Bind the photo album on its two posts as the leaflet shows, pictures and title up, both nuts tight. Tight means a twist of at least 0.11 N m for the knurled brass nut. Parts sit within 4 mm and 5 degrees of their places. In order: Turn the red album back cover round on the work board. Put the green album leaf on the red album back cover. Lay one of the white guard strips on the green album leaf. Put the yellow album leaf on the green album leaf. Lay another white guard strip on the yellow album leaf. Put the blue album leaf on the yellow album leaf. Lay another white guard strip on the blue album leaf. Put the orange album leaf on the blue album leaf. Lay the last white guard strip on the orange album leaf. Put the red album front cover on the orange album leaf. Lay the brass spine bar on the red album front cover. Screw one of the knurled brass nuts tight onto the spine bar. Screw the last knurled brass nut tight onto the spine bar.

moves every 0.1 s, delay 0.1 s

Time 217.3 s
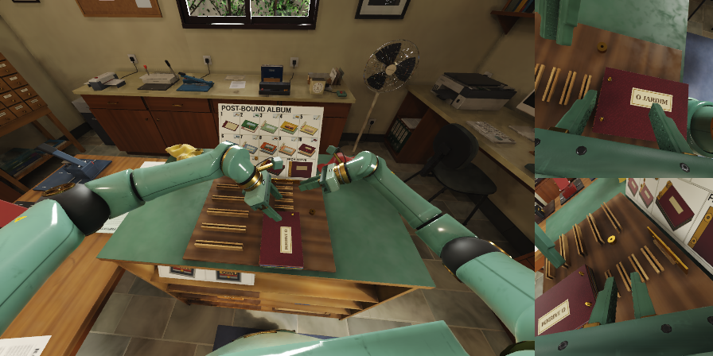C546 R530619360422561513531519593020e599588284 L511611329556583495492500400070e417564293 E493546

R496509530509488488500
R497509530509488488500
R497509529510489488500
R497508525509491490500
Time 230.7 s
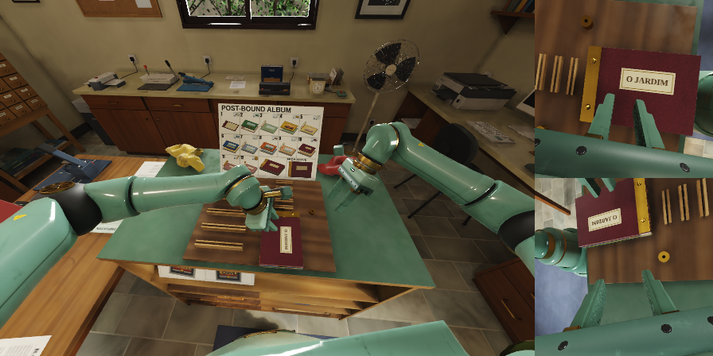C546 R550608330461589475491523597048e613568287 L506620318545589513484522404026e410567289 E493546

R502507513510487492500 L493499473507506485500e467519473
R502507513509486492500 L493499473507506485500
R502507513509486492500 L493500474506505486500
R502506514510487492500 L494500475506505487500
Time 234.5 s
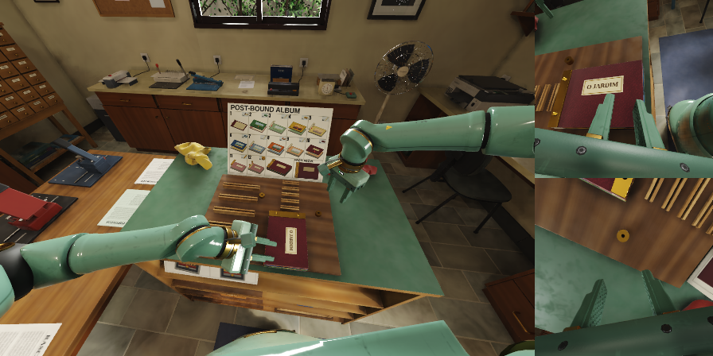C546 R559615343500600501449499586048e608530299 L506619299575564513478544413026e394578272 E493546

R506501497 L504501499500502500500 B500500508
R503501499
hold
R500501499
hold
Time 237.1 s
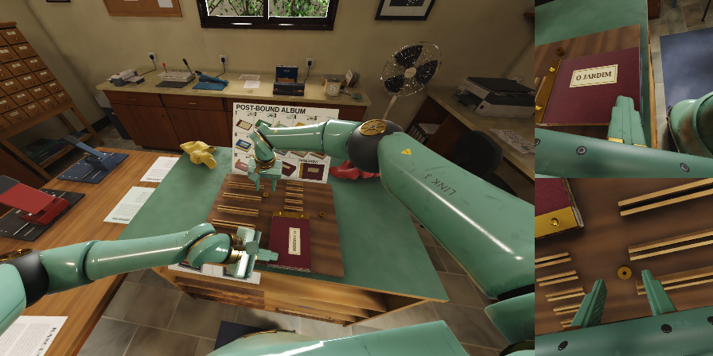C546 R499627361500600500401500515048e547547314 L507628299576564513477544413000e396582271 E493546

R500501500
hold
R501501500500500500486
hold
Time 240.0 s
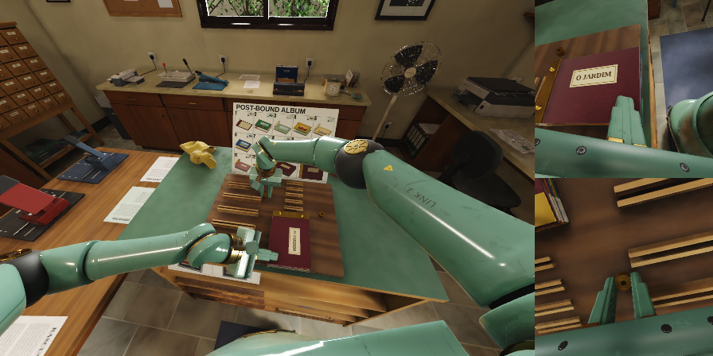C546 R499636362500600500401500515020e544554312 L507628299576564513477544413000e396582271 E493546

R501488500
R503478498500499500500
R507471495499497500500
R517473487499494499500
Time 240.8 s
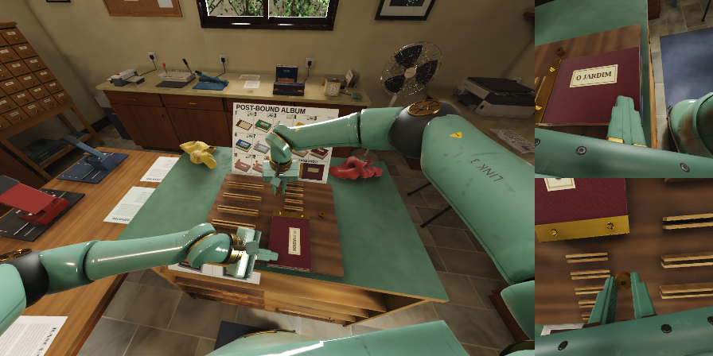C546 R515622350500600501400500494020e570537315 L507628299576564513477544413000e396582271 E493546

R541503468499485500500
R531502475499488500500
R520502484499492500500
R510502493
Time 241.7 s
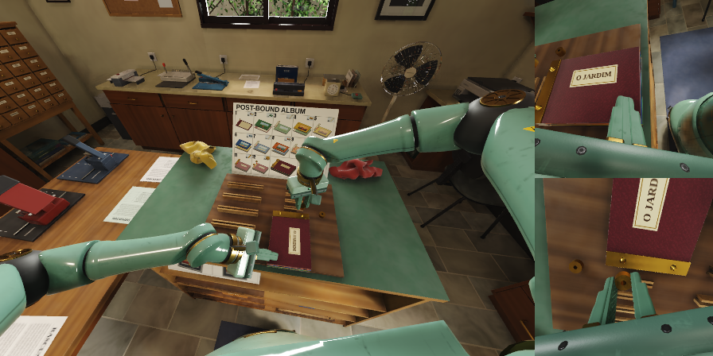C546 R530622339500600500403500476020e586533311 L507628299576564513477544413000e396582271 E493546

R500503498500499500500
R500505496500498500500
R500508493500497500500
R501509491500497500500
R501509492500498500500
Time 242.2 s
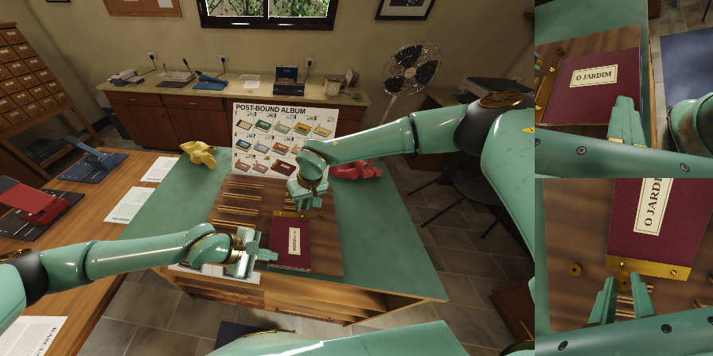C546 R530624337500600500404500472020e587534311 L507628299576564513477544413000e396582271 E493546

R500508495
R500508498
R500506500
R500504500
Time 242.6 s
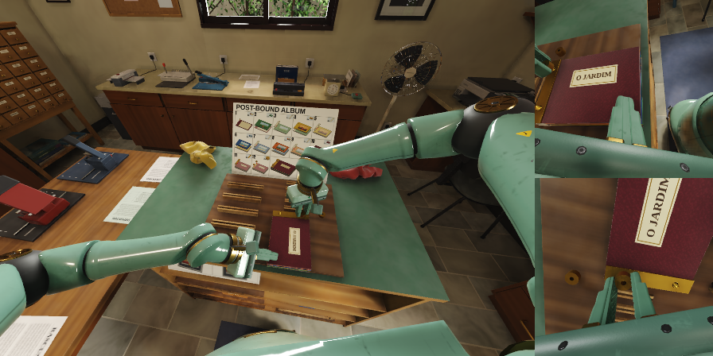C546 R530627335500600500404500471020e586536311 L507628299576564513477544413000e396582271 E493546

R500503500
hold
hold
R500503500500521499500
R500503500500543499500
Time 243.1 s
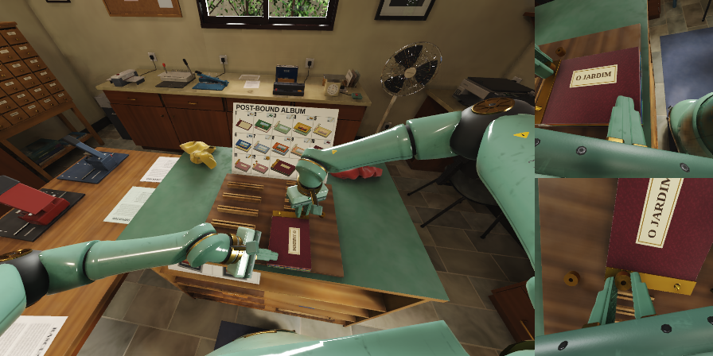C546 R530628335500600500401500483020e586536311 L507628299576564513477545413000e396582271 E493546

R500503500500552500500
R500503500500552500500
R499503500500552500500
R499503500500553500500
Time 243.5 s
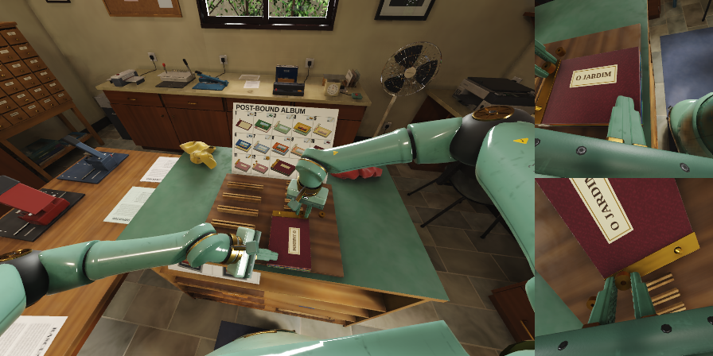C546 R530628335500600500418501557020e588540311 L507628299576564513478545413000e396582271 E493546

R498503500500553500500
R498503500500553500500
R498503501500552500500
R498503501500552500500
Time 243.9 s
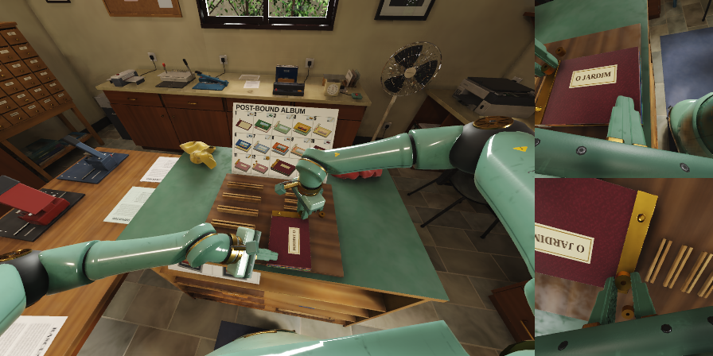C546 R530628335500600500482500598020e590543310 L507628299576564513478545413000e396582271 E493546

R499503501500553500500
R499503501500552499500
R499503501500553499500
R499503502500553500500
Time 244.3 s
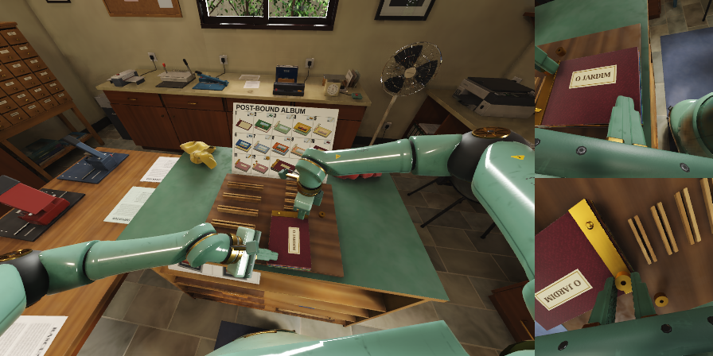C546 R530628334500600500557500582020e591548309 L507628299576564513478545413000e396582271 E493546

R499503502500552500500
R500503502500552500500e503506498
R500503502501553500500
R500503503501553499500
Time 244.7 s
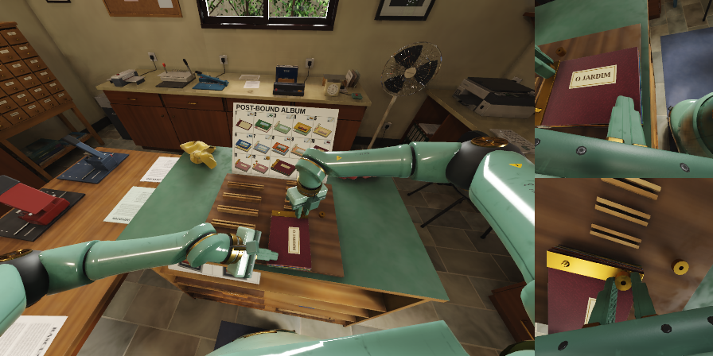C546 R530628334500600500598500518020e593551308 L507627299576563513478545413000e396582271 E493546

R501503503500553499500
R501503503500553500500
R502503503500553500500
R502503503500553499500
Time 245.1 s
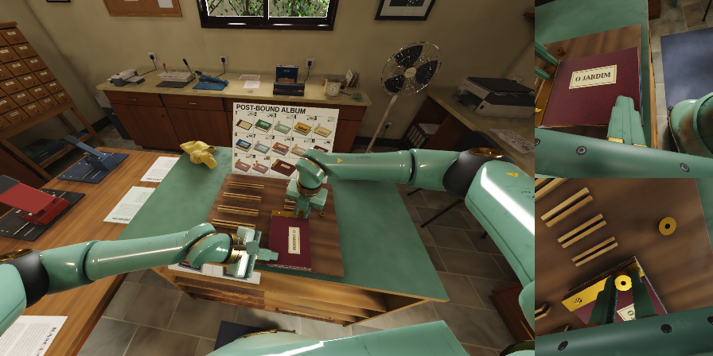C546 R530628334499600500582500443020e594556306 L507627299576563513478545413000e396582271 E493546

R502503503500553499500
R502503502500553499500
R503502502500553499500
R503502502500553499500
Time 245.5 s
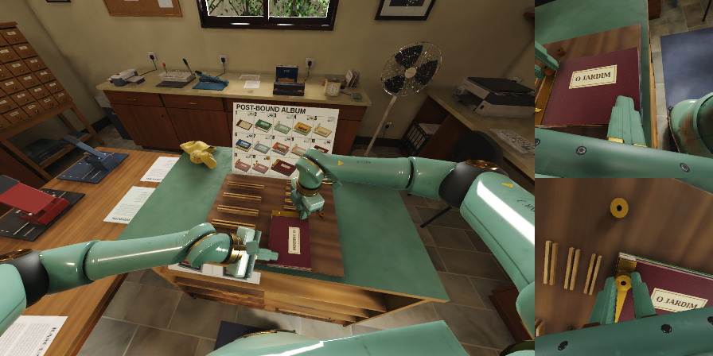C546 R530628334499600500518500402020e594562304 L507627299576563513478545413000e396582271 E493546

R502502501500553499500
R502502501500549499500
R502502501499531499500
hold
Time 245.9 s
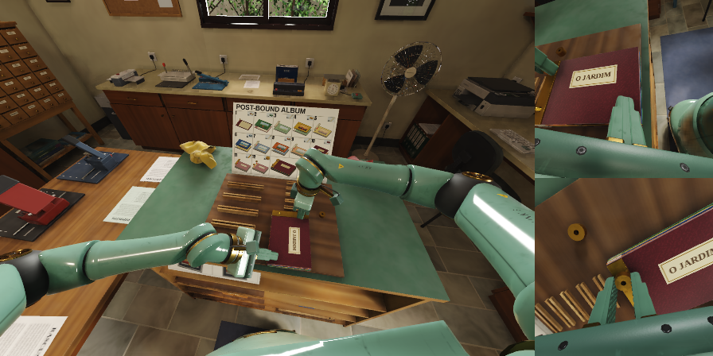C546 R530628335500600500455500411020e594567302 L507627299576563513478545413000e396582271 E493546

R501502500500502500500
hold
hold
R501502500500500500515
R501502500500500500512
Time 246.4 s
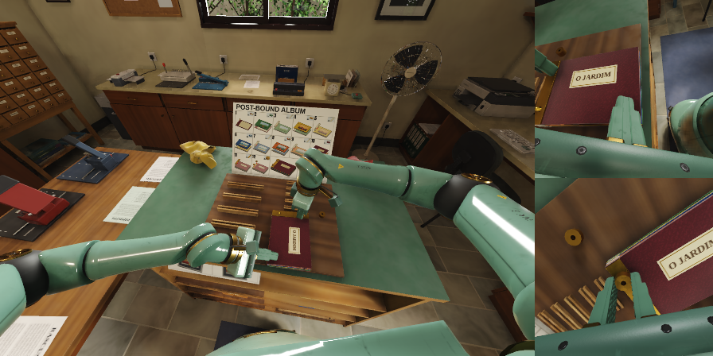C546 R530628335500600500453500412020e594567302 L507627299576563513478545413000e396582271 E493546

hold
hold
R500501500500496500500
R500501500500478500500
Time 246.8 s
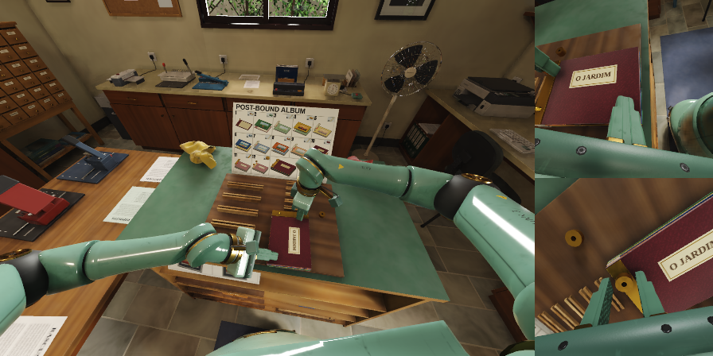C546 R530628335500600500454500411032e594567302 L507627299576564513478545413000e396582271 E493546

R500501500500459500500
R500501500500450500500
R500501500500448500500
R500501500501448500500
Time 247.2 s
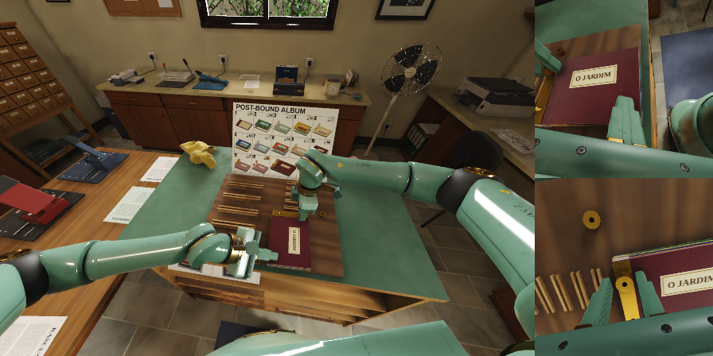C546 R530628335500600500513500401032e594562304 L507627299576563513478545413000e396582271 E493546

R500501500501448501500
R500501500500448501500
R500501500500449500500e498483505
R500501500500449500500
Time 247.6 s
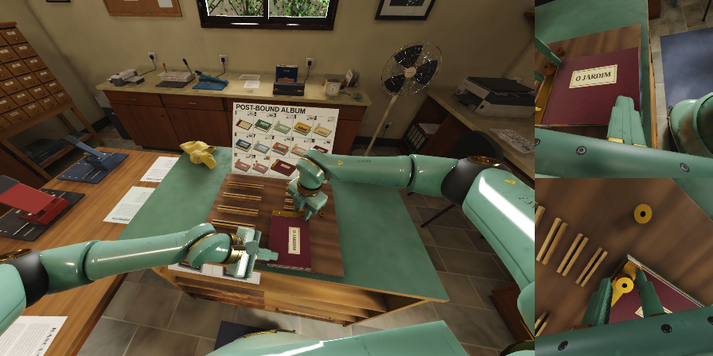C546 R530628335500600500579500439032e594556306 L507627299576564513478545413000e396582271 E493546

R500501500500448500500
R500501500500448500500
R500500500500448501500 L499505499
R500500500500448501500
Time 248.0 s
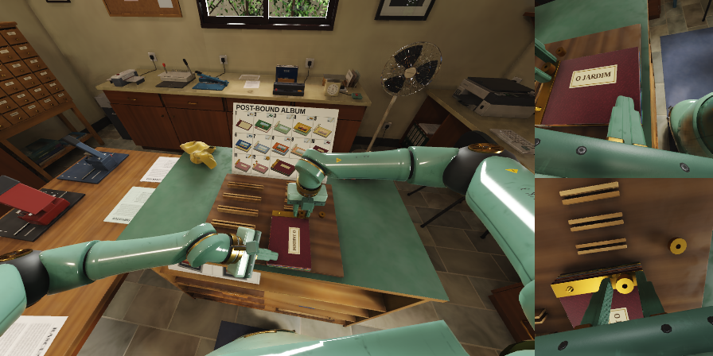C546 R530629335500600500599500513032e592552307 L507628299576563513478545413000e396582271 E493546

R500501499500448500500
R500501499500449500500
R499501500500449501500
R500501500500448501500
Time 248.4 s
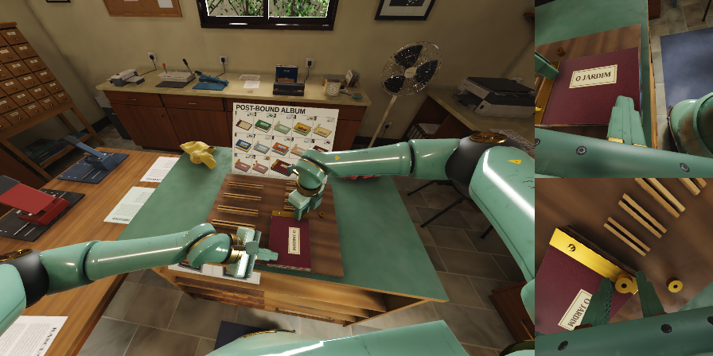C546 R530628335500600500561500579032e591547309 L507628299576563513478545413000e396582271 E493546

R500501500500448500500
R500500500500449500500
R500501500500448500500
R500501500500448501500
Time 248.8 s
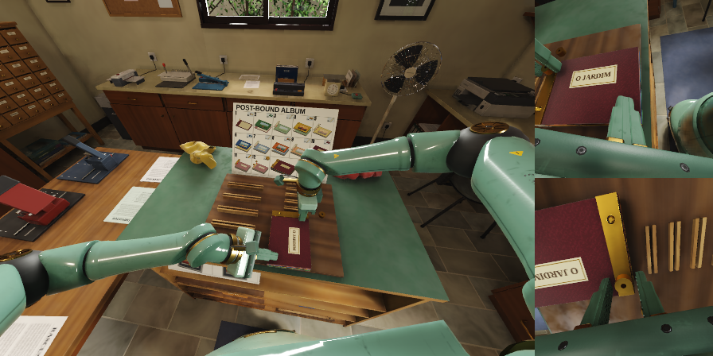C546 R530628335500600500488500599032e589543310 L507628299576563513478545413000e396582271 E493546

R500501500500449501500
R500501500500448500500
R500501500500448500500
R500501500500449500500
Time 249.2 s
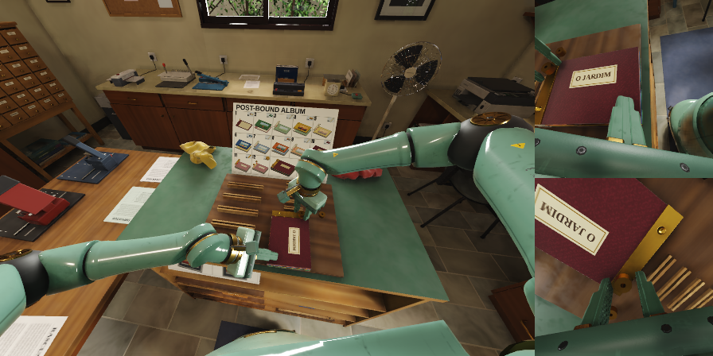C546 R530628335500600500421500561032e588540311 L507628299576563513478545413000e396582271 E493546

R500501500500448500500
R500501500500448500500
R500501500500452500500
R500500500500470500500
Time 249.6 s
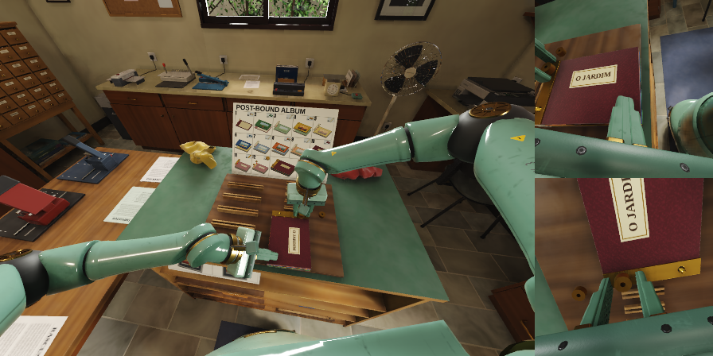C546 R530628335500600501401500488032e586536311 L507628299576563513478545413000e396582271 E493546

R500501499499490500500
hold
R500501500500500500500
R500501500500500500482
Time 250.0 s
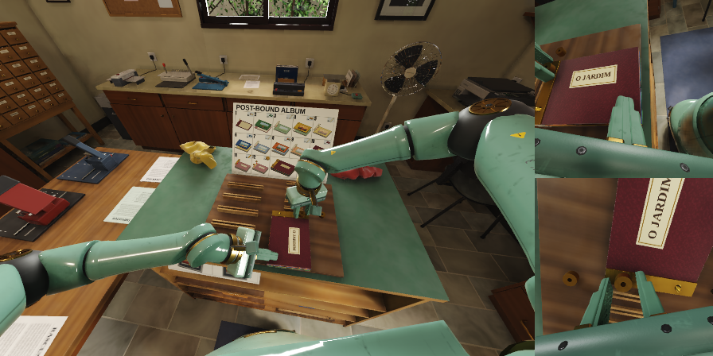C546 R530628335500600500404500471032e586536311 L507628299576563513478545413000e396582271 E493546

hold
hold
hold
R500501500500504500500
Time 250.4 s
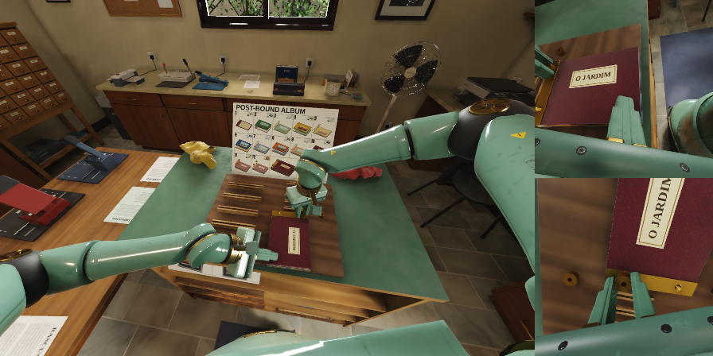C546 R530628335500600500404500471020e586536311 L507628299576564513477545413000e396582271 E493546

R500501500500522500500
R500501500500541500500
R500501500500550500500
R499501500500552499500
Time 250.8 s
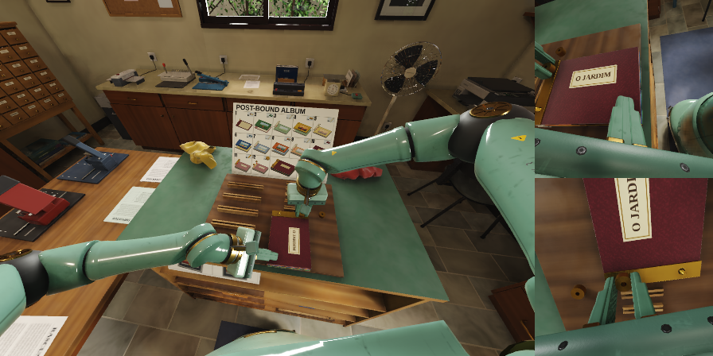C546 R530628335500600500402500522020e587538311 L507628299576564513478545413000e396582271 E493546

R499501500500552499500
R499501500500551500500
R499501499500551500500
R499501499500552500500
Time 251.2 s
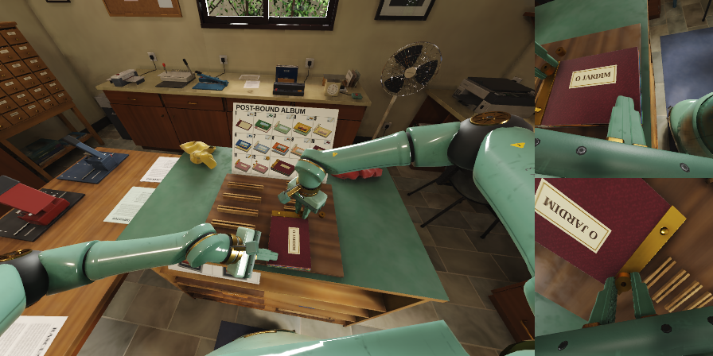C546 R530628335500600500446500584020e589542310 L507628299576564513478545413000e396582271 E493546

R499501500500552500500
R499501500500552500500
R499501500500552500500e502504499
R500501500500552500500
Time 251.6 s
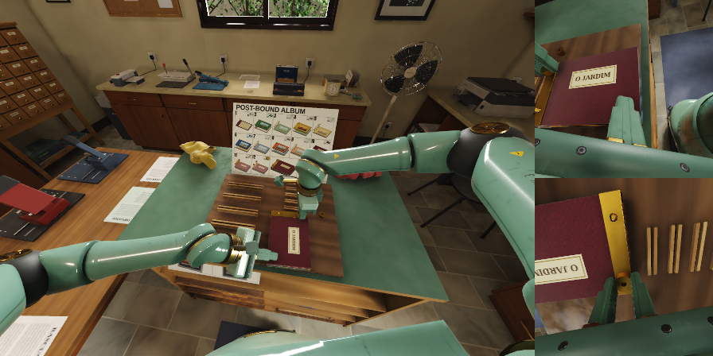C546 R530628335500600500522500598020e590545309 L507628299576564513478545413000e396582271 E493546

R500501500499552500500
R500501500499552499500
R500501500500552499500
R500501501500552500500
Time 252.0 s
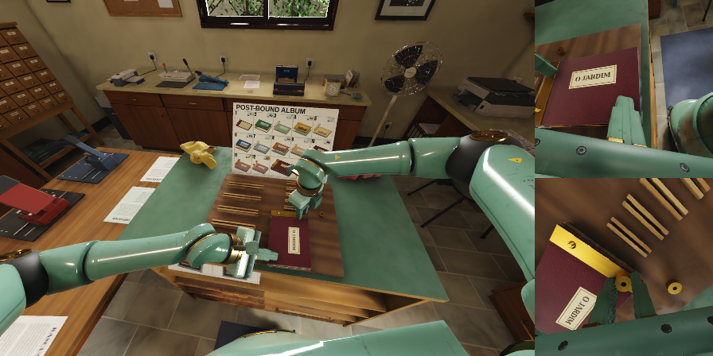C546 R530628335500600500584500554020e592549308 L507628299576564513478545413000e396582271 E493546

R500501501500552500500
R500501501500552499500
R500501501500552499500
R500501501500552500500
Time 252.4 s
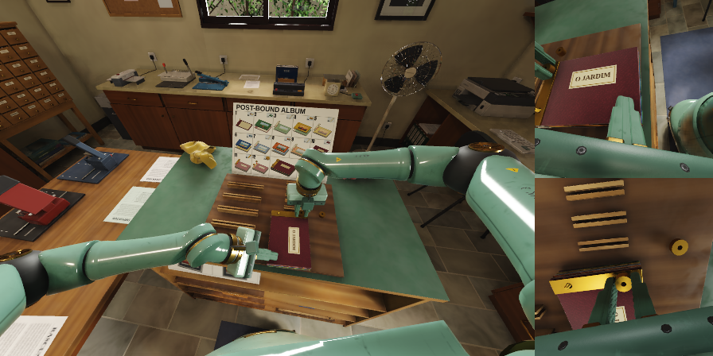C546 R529628335500600500598500478020e593554307 L507628299576564513478545413000e396582271 E493546

R501501501500551500500
R501501501500552499500
R501501501500552499500
R501501501500552499500
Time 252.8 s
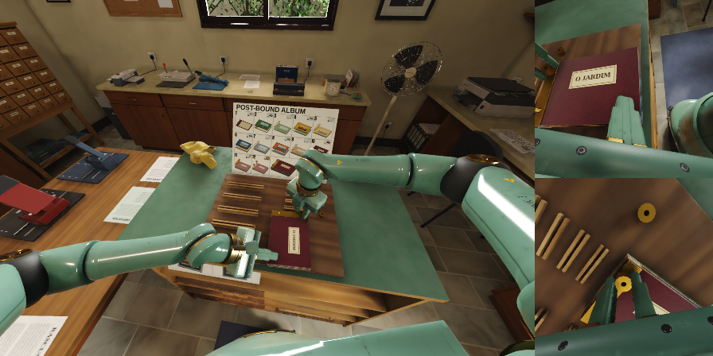C546 R530628335500600500554500416020e594559305 L507628299576563513478545413000e396582271 E493546

R501501501500552499500
R501501501500552500500
R501501501499552500500
R501501500499548500500
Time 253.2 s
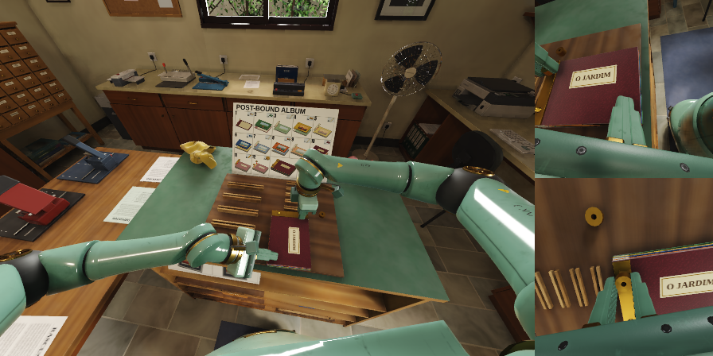C546 R530629335500600500478500402020e594565303 L507628299576563513478545413000e396582271 E493546

R500501500500530500500
R500501500500511500500
hold
hold
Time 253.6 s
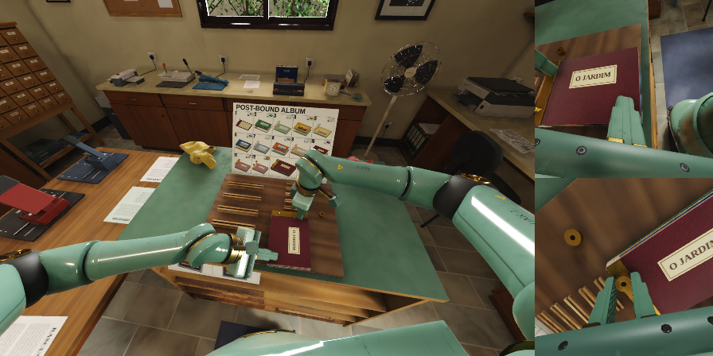C546 R530629335500600500453500412020e594567302 L507628299576564513478545413000e396582271 E493546

R500501500500499500514
R500501500500499500512
hold
hold
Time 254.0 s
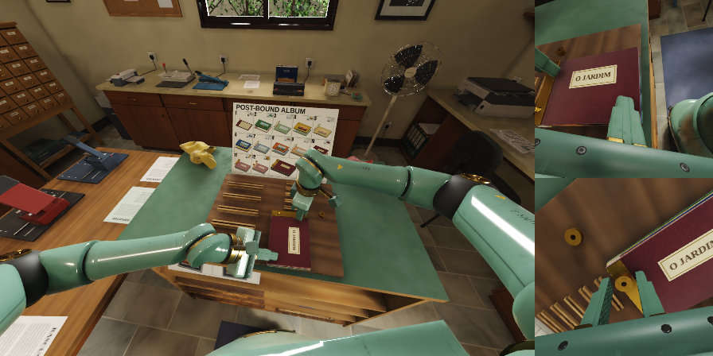C546 R530629335500600500453500412032e594567302 L507628299576564513478545413000e396582271 E493546

R500501500500497500500
R500501500500479500500
R500501500500459500500e500484506
R500501500500450500500
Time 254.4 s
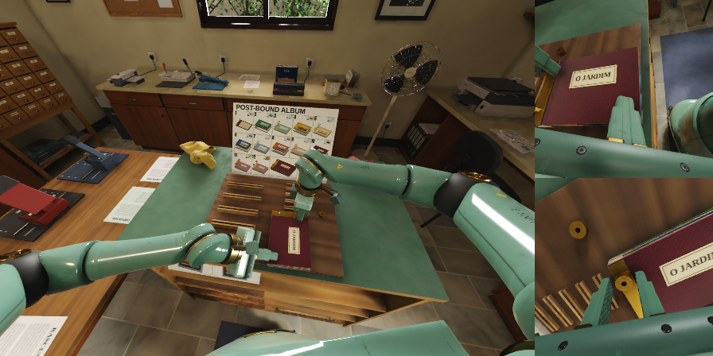C546 R530629335500600500483500401032e594564303 L507628299576564513478545413000e396582271 E493546

R500501500500448500500
R500501499500448500500
R500501499500448500500
R500501500500448501500
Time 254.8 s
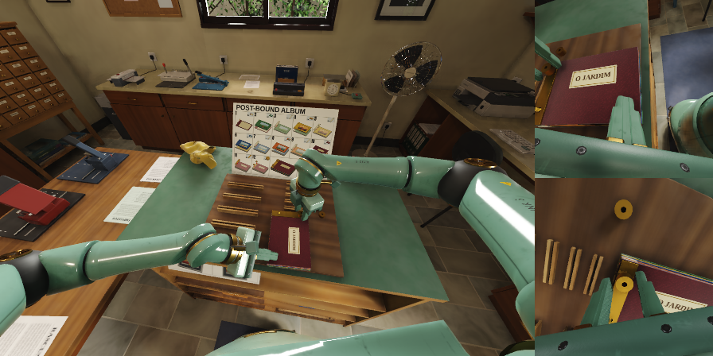C546 R530629335500600500558500418032e593559305 L507628299576563513478545413000e396582271 E493546

R500501500500448501500
R501501500500448500500
R500501500500448500500
R500500500500449501500
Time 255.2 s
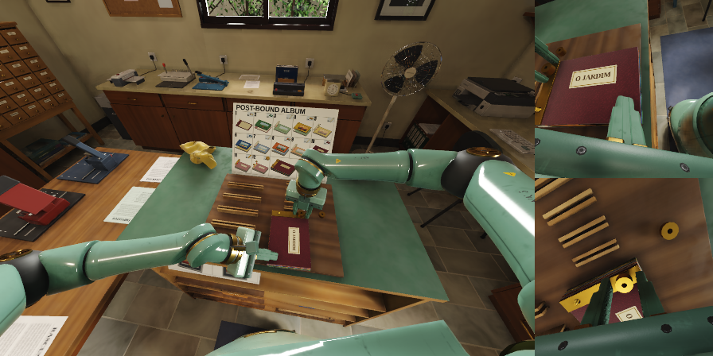C546 R530629335500600500599500483032e592554307 L507628299576563513478545413000e396582271 E493546

R500500500500449501500
R500501500500448501500
R500501500500448501500
R500501499500448500500
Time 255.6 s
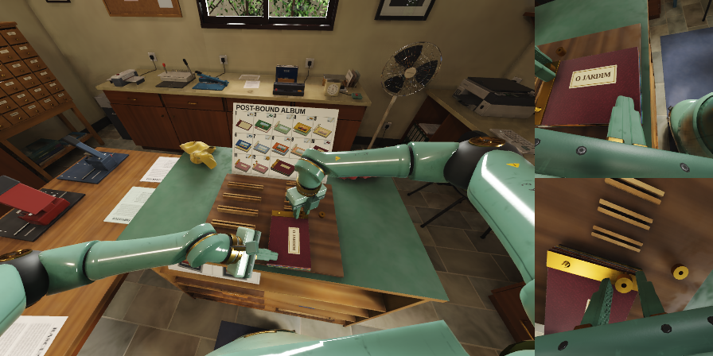C546 R530629335500600499582501558032e592550308 L507628299576563513478545413000e396582271 E493546

R500501499501448500500
R500501500500448501500
R500501500500449501500
R500501500500449500500
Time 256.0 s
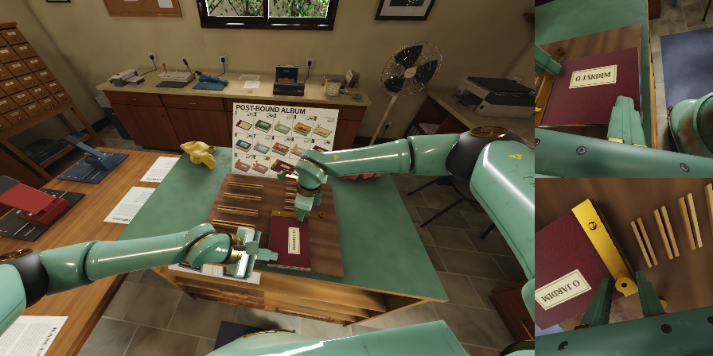C546 R530629335500600500517500599032e590545309 L507628299576564513478545413000e396582271 E493546

R500501500500448500500
R500501501500448501500
R500501500500448501500
R500501500500448500500
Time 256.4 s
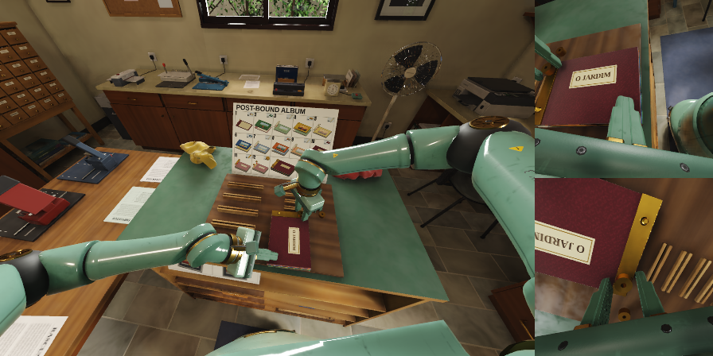C546 R530629335500600500442500581032e589542310 L507628299576564513478545413000e396582271 E493546

R501501499500448500500
R500501500500449500500
R500501500500449500500
R500501500500448500500
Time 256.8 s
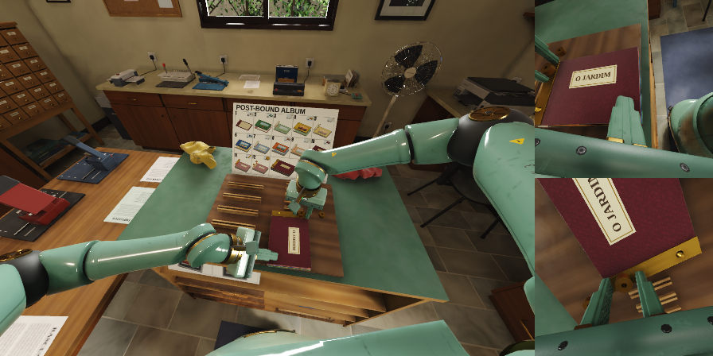C546 R530629335500600500401500517032e587538311 L507628299576564513478545413000e396582271 E493546

R500501499500452500500
R500501500500470500500
hold
hold
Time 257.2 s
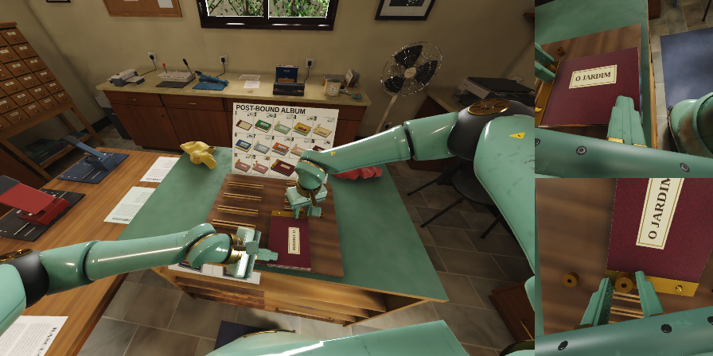C546 R530629335500600500404501471032e586536311 L507628299576564513478545413000e396582271 E493546

R500501500500500500500
hold
hold
R500501500500500500482
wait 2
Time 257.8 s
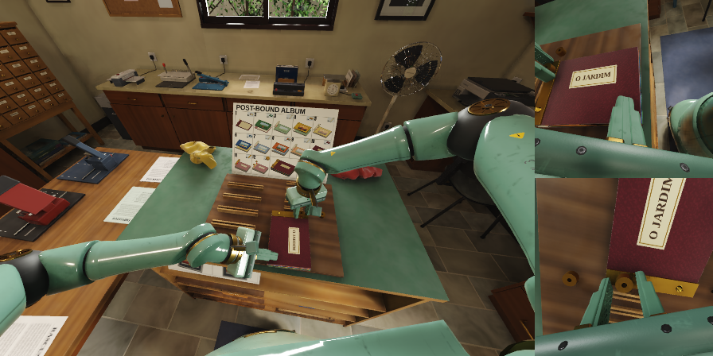C546 R530629335500600500404500470020e586536311 L507628299576563513478545413000e396582271 E493546

hold
R500501500500504500500
R500501500500522500500
R500501500500541500500
